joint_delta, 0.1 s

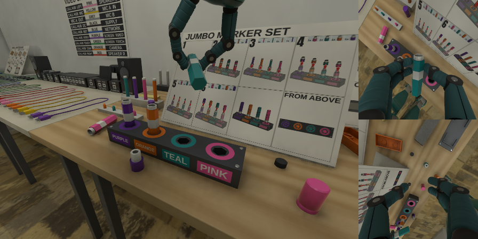R joints 129 51 -90 89 -66 87 23, 504 -73 242, 0 -1 -100, -76 -65 0, 39, tips 0 -29 145, 12 28 146, -12 28 146. L joints 143 64 -116 123 -78 83 32, 416 225 192, 10 38 -92, 73 -66 -19, 19, tips 0 18 145, 12 -18 146, -12 -19 146. Torso joints 435. Base. Head 40 25. Camera 174 59 205, 70 58 -42, 64 -77 0

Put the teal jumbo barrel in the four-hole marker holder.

R500500500500500500500501t500500500i500500500m500500500 L513437479534460519610485t500493498i500507498m500507498 B500500500 E499500
